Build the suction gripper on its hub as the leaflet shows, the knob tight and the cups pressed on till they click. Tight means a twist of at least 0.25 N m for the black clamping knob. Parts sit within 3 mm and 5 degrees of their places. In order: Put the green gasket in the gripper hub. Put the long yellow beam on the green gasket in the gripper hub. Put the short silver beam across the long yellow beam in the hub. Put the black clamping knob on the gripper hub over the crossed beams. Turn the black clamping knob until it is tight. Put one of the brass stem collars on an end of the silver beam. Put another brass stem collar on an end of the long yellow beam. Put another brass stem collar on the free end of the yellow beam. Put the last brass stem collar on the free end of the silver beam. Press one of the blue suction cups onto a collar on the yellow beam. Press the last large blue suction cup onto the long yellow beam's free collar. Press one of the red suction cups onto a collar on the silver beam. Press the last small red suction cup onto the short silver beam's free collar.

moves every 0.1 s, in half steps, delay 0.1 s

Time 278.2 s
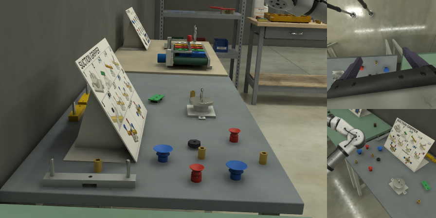C518 R629538466500600500514500401110e587505542

hold
B504499498
B515498492
B530496485
B544494478
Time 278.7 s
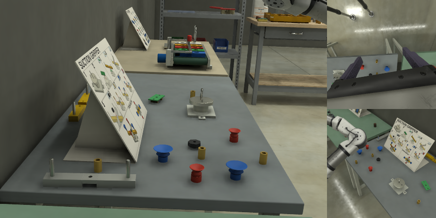C518 R627538466499600500513500401110e585505543

B554492474
B559491471
B559491470
B556491471
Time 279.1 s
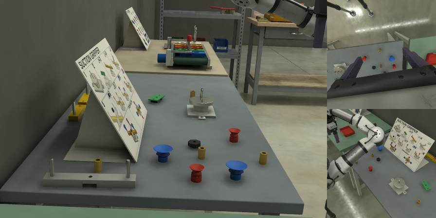C518 R599538475500600500506500400110e564505554

B548493476
B537495482
B522497489
hold
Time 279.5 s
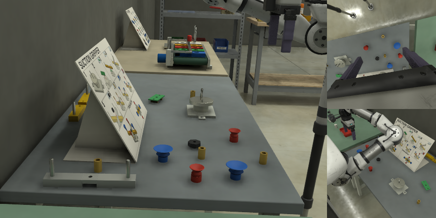C518 R571539485500600500498500400110e543505566

hold
hold
hold
hold
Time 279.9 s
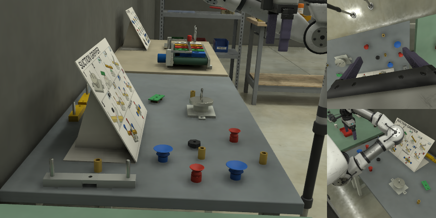C518 R571538486500600500498500400110e542505567

hold
hold
R493504513500506500460
R484512528500512500460
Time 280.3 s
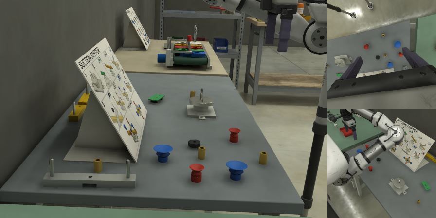C518 R571538486500600500498500400110e542505567

R468522553500522500460
R456530573500530500460
R450536588500536500470e540502616
R450536592500538500500e553498619
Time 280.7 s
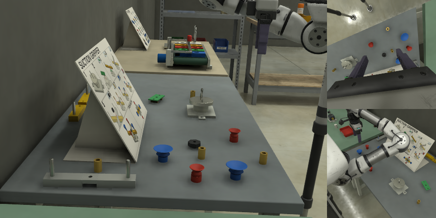C518 R563544498500600499480499402070e543509580

R449534594500540500500e552514609
R446534593500540500500
R445536594502540499500e563512593
R446534593502538499500e575494586
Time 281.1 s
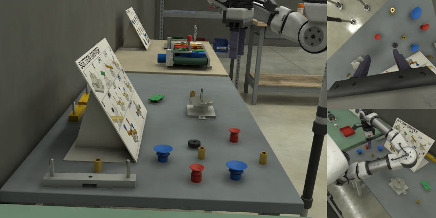C518 R552551518500600499453499412062e554512604

R449532594501538502500
R450534592501540502500
R448538592500540500500
R448540592500540500500
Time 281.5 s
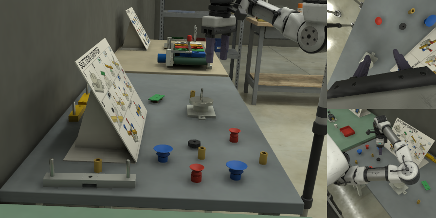C518 R541558538500600500430500429062e568514620

R447542595501540502500
R449542596501538502500
R446540596501538502500
R444538597501540502500
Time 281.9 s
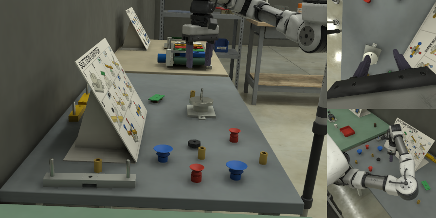C518 R530567558500600499413500452062e580520630

R446540596500540500500
R446542593500540500500
R445540594503538500500
R445536594503538500500
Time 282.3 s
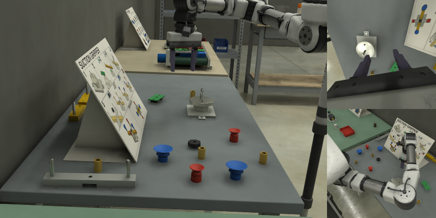C518 R518576578500600500402500479062e587525635

R443536593501540502500
R445538592500540503500
R446540590501538502500
R447538588500538500500
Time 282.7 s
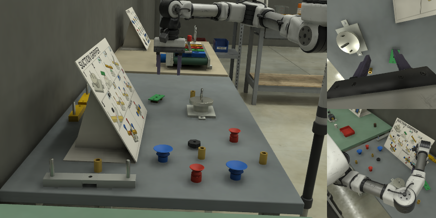C518 R507584598500600500400500508062e588529636

R449540581500536500500
R454544571501532502500
R466552554501524502500
R477556536501516502500
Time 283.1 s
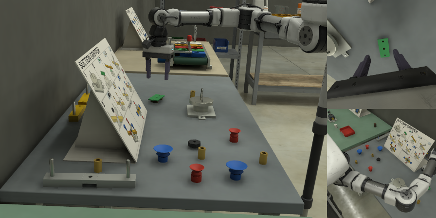C518 R497593614500600500405500532062e585533635

R487552516
R492540503
R497520500
R499506498
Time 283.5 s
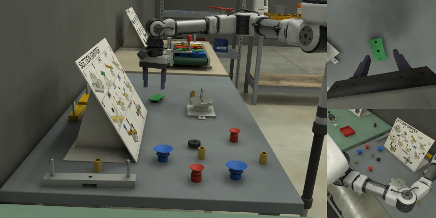C518 R495602618500600500407500537062e583538634

hold
hold
R504508499
R510516497
R515530496
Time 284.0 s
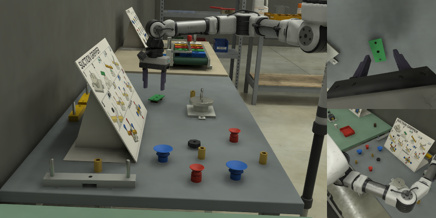C518 R495604617500600500407500537062e584539634

R513538497
R509536498
R503528498500502500460
R500516500500502500460
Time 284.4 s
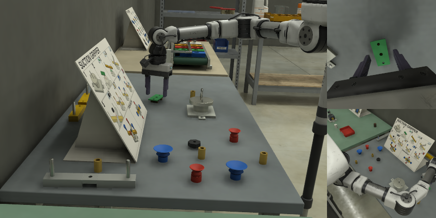C518 R497610617500600500407500536062e585542635

R498506501500500500460
hold
R500500500500500500460
R500500500500500500460
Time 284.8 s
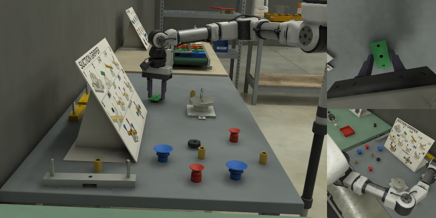C518 R497613617500600500407500537045e585543635

hold
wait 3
R500488500
R502472499
R503452500
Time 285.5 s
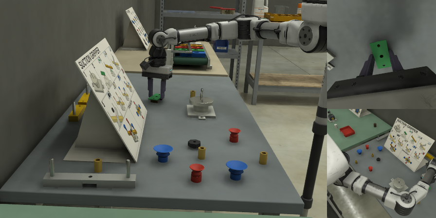C518 R497611617500600500407500537039e585543635

R504440502
R501446502
R500464500
R497484500
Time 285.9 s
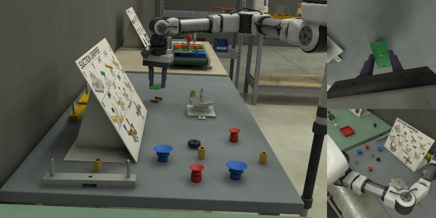C518 R498600617500600500407500537039e586537636

R498494501
hold
hold
R509498493500498500500
R522492480500494500500
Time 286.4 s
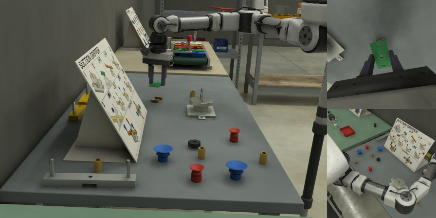C518 R498599617500600500407500537039e586536636

R544484463500488500500
R564478449500484500500e545496518
R578476441499482498500e550496519
R585474436499480498500e551486516
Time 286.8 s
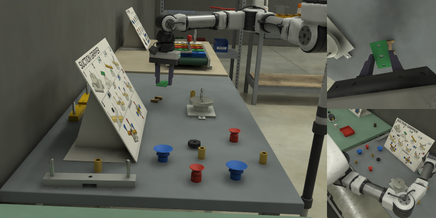C518 R506596610499600501405499530039e592535638

R585472433499480498500e550482514
R583470435499480498500
R580470437499480498500
R577476439499480498500
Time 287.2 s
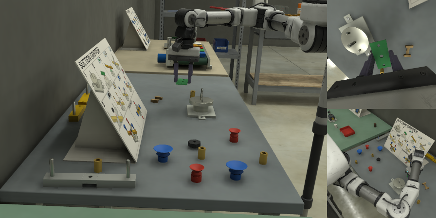C518 R522591598499600501402499518039e603532641

R568484447499482498500
R555498457499486498500
R531516475
R510526490
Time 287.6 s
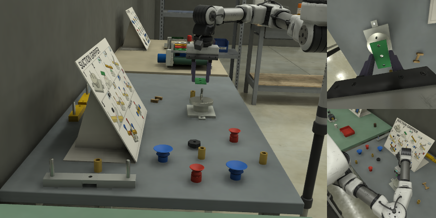C518 R538587586499600500400499503039e608530642

R500520497
hold
hold
hold
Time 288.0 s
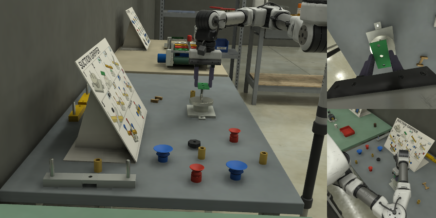C518 R539591584500600500400500503039e609531643

R497504502
R497508502
R496510501
R497508500
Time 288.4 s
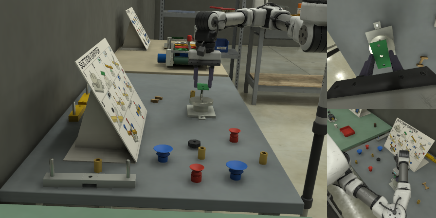C518 R539592585500600500400500502039e608532643

R499508498
R500508500
R500512500
R500516500
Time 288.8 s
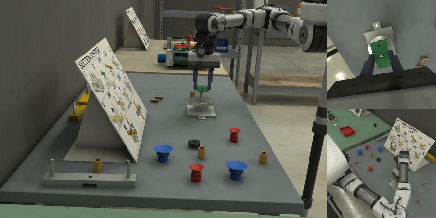C518 R539593585500600500400500502039e608533643

R500524500
R501530502
R501534502
R500532500
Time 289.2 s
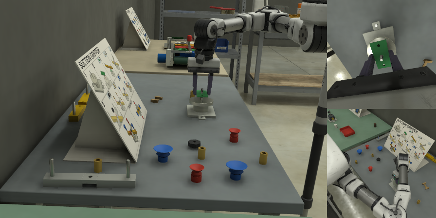C518 R539599585500600500400500502039e608535643

R500524500
R500514500
R500506500
hold
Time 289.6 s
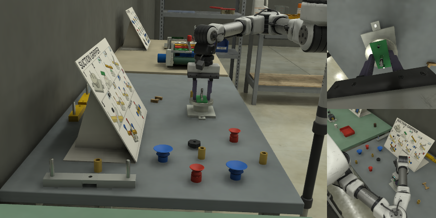C518 R539603585500600500400500503039e608537643

hold
R500504500500500500518
hold
R500502500
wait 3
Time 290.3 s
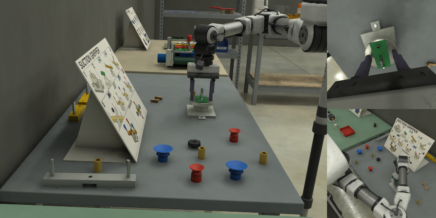C518 R539603585500600500400500503057e608537643

hold
hold
R500490500
R498476497
R484460482500498500500e475486494
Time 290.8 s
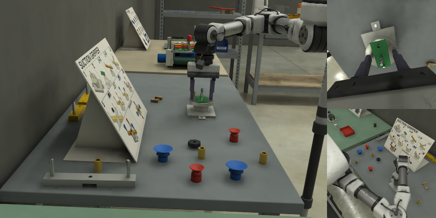C518 R539602585500600500400500503057e608537643

R469458463500494500500e450486488
R451472441500490500500e417488476
R439488429500490500500e400494467
R435504424500490500500e398504461
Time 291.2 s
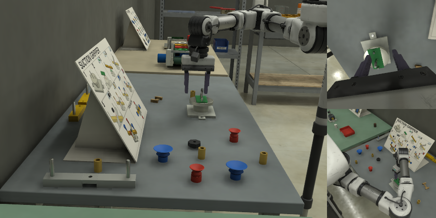C518 R531595576500600500400500498057e598534640

R440510430500490500500
R455510449500492500500
R472504468498494501500
R488502484
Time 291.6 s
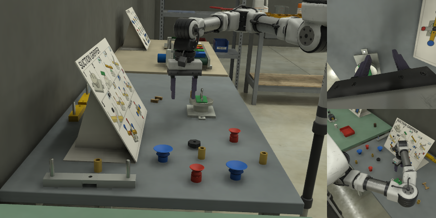C518 R520596563500600500400500491057e579534632

hold
hold
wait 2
B500500499
B507501491
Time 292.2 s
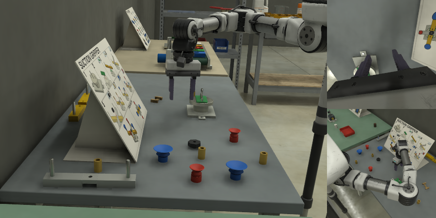C518 R519596562500600500400500491057e577535631

B521503476
B536505459
B548506446
B556507437
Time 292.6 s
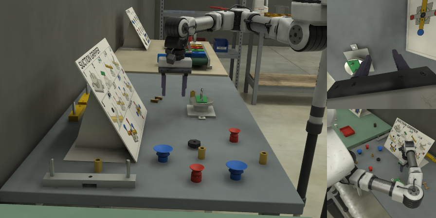C518 R510596574499600500400499499057e575535637

B559507433
B557506434
B551505442
B541505453
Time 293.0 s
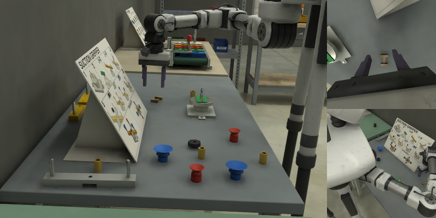C518 R495597602500600500401500516057e569535654

B527504468
B512502485
hold
hold
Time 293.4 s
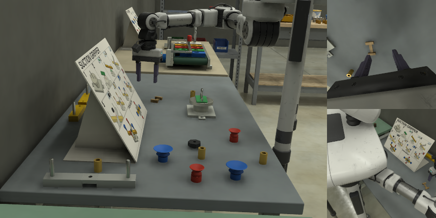C518 R488597620500600500403500526057e567535664

hold
hold
hold
hold
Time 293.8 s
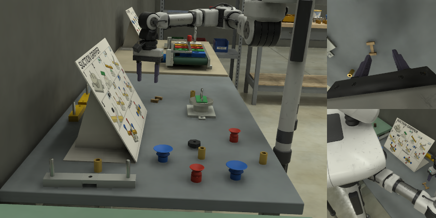C518 R488596619500600500403500525057e567535664

R486500496500498500500
R469502489500496500500
R441502480500494500500
R418500473500490500500
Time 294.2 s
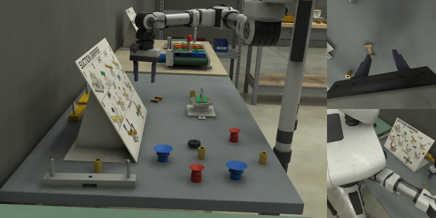C518 R485596618500600500403500524057e564535663

R402500465500488500500
R395500460500488500500
R391500458501488502500
R391500456501486502500
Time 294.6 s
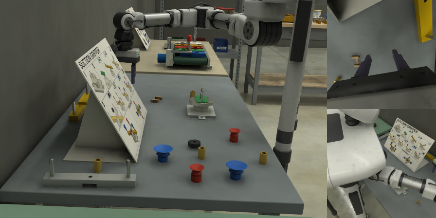C518 R463597610501600500401501516057e544535656

R392500447501486502500
R398500438500488503500
R406502432500488503500
R416506429501488502500
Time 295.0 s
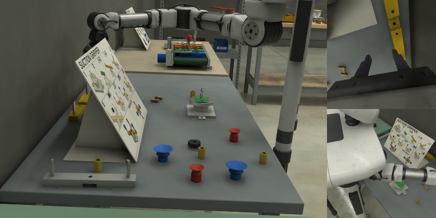C518 R441597599500600500400500506057e524535642

R431516432501488502500
R447526442501490502500
R470532468
R490530487
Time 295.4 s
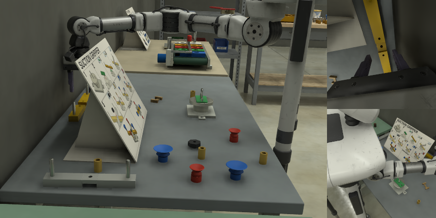C518 R428600586500600501400500499057e510537626

R499524498
R500510500
hold
R500500500499500498500
R500502500
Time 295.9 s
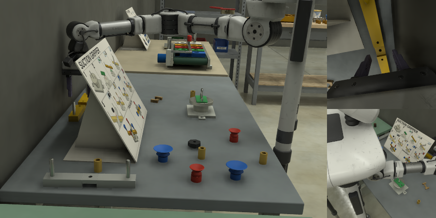C518 R428604585499600501400499499057e509539625

R501510502
R504522502
R504534502
R504540502500502500500
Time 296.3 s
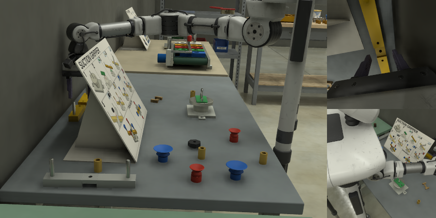C518 R428606585500600500400500499057e509540625

R503538500
R502530499500500500460
R499516498500500500460
R500506500500500500460
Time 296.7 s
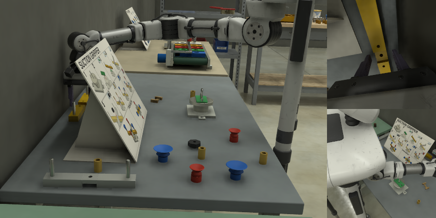C518 R429613585500600500400500500057e509544625

hold
R500502500500500500460
R500500500500500500468
hold
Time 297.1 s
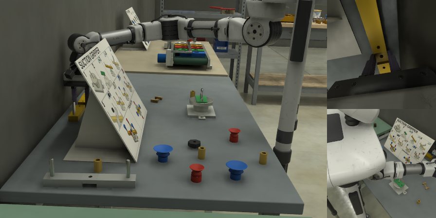C518 R429614585500600500400500499032e509544625

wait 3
R498488501
R498474501
R500450503
R502436503
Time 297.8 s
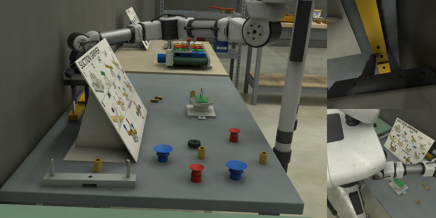C518 R429613586500600500400500499032e509543625

R501438502
R499456498
R499478498
hold
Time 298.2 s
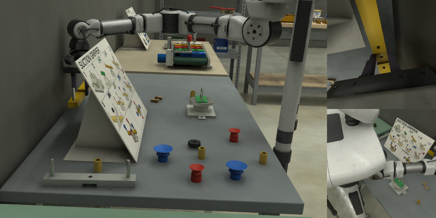C518 R429602586500600500400500499032e510538626

hold
R500496500
R501496502
R509494511
R521490524e519502528
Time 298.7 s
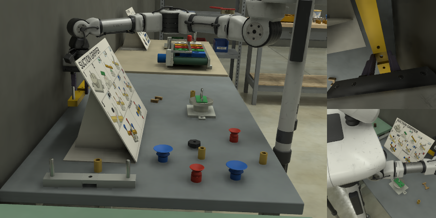C518 R429601586500600500400500499032e510538626

R543486548
R562484569
R573482583
R576480587
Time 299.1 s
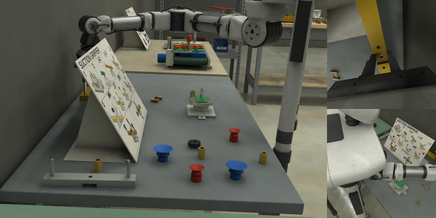C518 R439599597499600500400499499032e517537636

R578480589499502498500
R578480586
R583480580
R590480569502502499500
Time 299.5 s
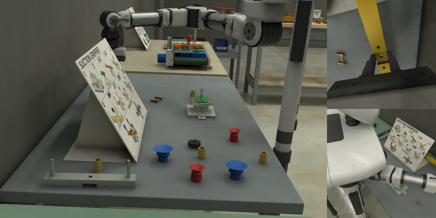C518 R453596613499600500400499500032e535535651

R600480549
R605480524
R606480496e586496529
R597478475
